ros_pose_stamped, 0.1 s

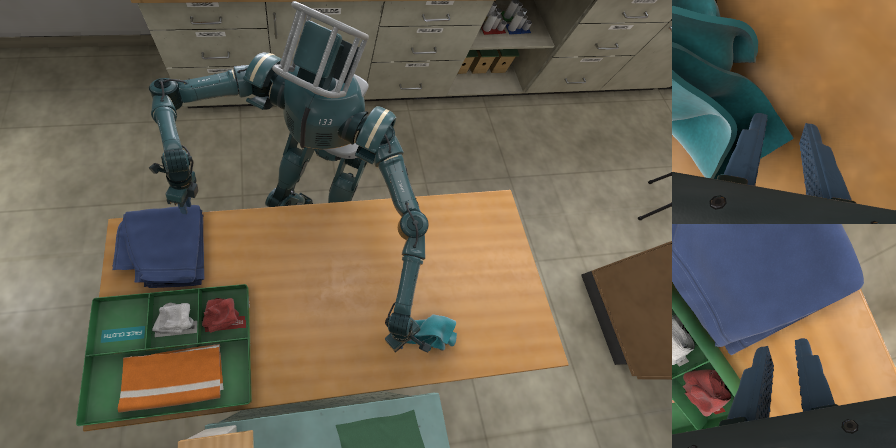R 539 -213 202, 26 1 -97, -92 -31 -25, 20. L 533 624 17, -1 34 -94, 92 -36 -14, 30. Base. Camera 797 379 1323, -37 -12 -92, -48 88 8
right_pose: {position: {x: 0.5386, y: -0.2134, z: 0.2016}, orientation: {x: -0.802, y: 0.582, z: -0.102, w: 0.082}}
right_gripper: {position: 0.0203}
left_pose: {position: {x: 0.5326, y: 0.6244, z: 0.0174}, orientation: {x: -0.821, y: -0.545, z: -0.092, w: 0.144}}
left_gripper: {position: 0.0297}
base: {forward: 0.0000, left: 0.0000, turn_left: 0.000}

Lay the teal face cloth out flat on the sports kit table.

right_pose: {position: {x: 0.5393, y: -0.2128, z: 0.2014}, orientation: {x: -0.803, y: 0.582, z: -0.102, w: 0.081}}
left_pose: {position: {x: 0.5306, y: 0.6249, z: 0.0134}, orientation: {x: -0.821, y: -0.545, z: -0.092, w: 0.144}}
left_gripper: {position: 0.0000}
base: {forward: 0.0001, left: 0.0000, turn_left: 0.000}
